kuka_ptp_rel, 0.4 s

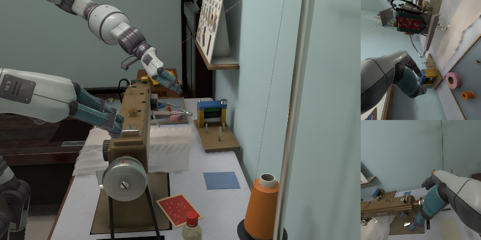R joints 11 31 32 112 71 -84 21, 552 -452 307, 13 70 -71, 98 -18 0, 119, tips 21 -14 152, 30 130 154, 6 130 155. L joints 56 59 -74 106 30 -15 -22, 700 209 138, 75 6 -66, -16 98 -9, 17, tips 21 -32 153, 23 -85 154, 8 -54 93. Torso joints 556. Base. Camera 750 -984 547, -3 91 -41, 100 3 -2

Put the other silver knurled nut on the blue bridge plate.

R: PTP_REL {A1 -0.04, A2 -0.03, A3 -0.09, A4 -0.08, A5 -0.08, A6 0.02, A7 -0.03}
L: PTP_REL {A1 -15.25, A2 4.15, A3 12.03, A4 10.39, A5 -15.86, A6 -16.20, A7 22.96}
L: GRIP(17.7)
